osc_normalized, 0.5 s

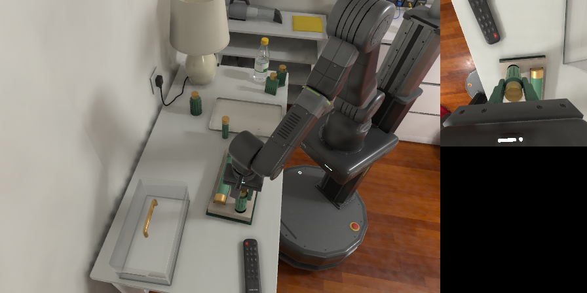R 536 9 126, 0 -1 -100, 67 -74 0, 36. Base. Camera 866 370 945, -36 -52 -77, -83 56 1

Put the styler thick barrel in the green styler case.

[0.000, -0.003, -0.050, 0.000, 0.000, 0.000, 0.52, 0.000, 0.000, 0.000]
